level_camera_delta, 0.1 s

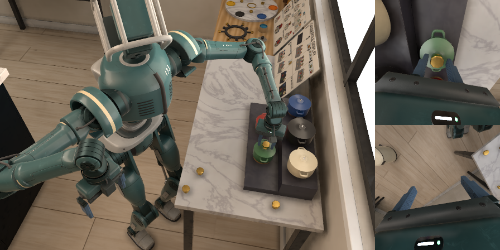R -223 836 459, 0 100 0, 63 0 78, 110. L 341 1098 860, 0 100 0, -93 0 36, 44. Base. Camera 1216, 1 75 66, 100 -1 0

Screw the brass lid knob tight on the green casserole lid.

R500500500 L500500500500500500460 B500500500
